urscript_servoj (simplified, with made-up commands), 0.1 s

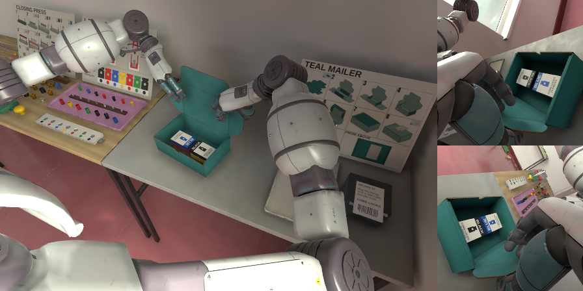R joints 56 41 -34 96 91 -78 -84, 698 -169 976, 35 20 -92, -34 94 7, 41, tips 21 27 153, 30 88 155, 6 89 154. L joints 75 33 -56 77 106 -83 -104, 744 77 971, 23 -32 -92, 67 74 -9, 42, tips 21 -27 153, 30 -89 154, 6 -89 155. Torso joints 523. Base. Camera 109 -414 1548, 59 30 -74, 42 -90 -3
right: servoj([0.9745, 0.7144, -0.5897, 1.6811, 1.5875, -1.3694, -1.4659])
right: rq_move(166)
right: set_thumb([0.021, 0.027, 0.153])
right: set_index([0.030, 0.088, 0.155])
right: set_middle([0.006, 0.089, 0.154])
left: servoj([1.3037, 0.5709, -0.9782, 1.3498, 1.8429, -1.4434, -1.8197])
left: rq_move(165)
left: set_thumb([0.021, -0.027, 0.153])
left: set_index([0.030, -0.089, 0.154])
left: set_middle([0.006, -0.089, 0.155])
set_torso([0.523])
set_base([0.000, 0.000, 0.0000])

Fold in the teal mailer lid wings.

right: servoj([0.9437, 0.7347, -0.5858, 1.7565, 1.4947, -1.2870, -1.2681])
right: rq_move(168)
left: servoj([1.2758, 0.6112, -0.9713, 1.4444, 1.7894, -1.3318, -1.6328])
left: rq_move(167)
left: set_thumb([0.022, -0.027, 0.153])
left: set_index([0.030, -0.089, 0.155])
left: set_middle([0.006, -0.089, 0.154])
